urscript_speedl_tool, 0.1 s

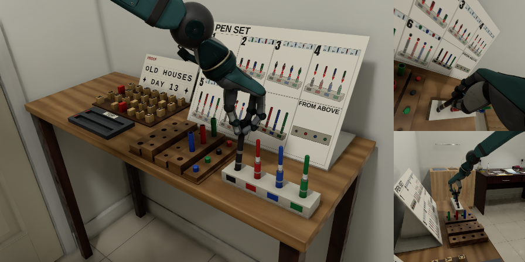R 72 334 605, -7 99 -10, 95 10 29, 0, tips 13 38 124, 24 55 126, 5 51 122. Camera 1257, -3 48 87, 100 7 0

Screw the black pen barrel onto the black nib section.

speedl(in_tool([-0.027, 0.020, 0.010, 0.18, 0.24, 0.33]), a=5)
rq_move(255)
set_thumb([0.000, 0.000, 0.000])
set_index([0.000, 0.000, 0.000])
set_middle([0.000, 0.000, 0.000])
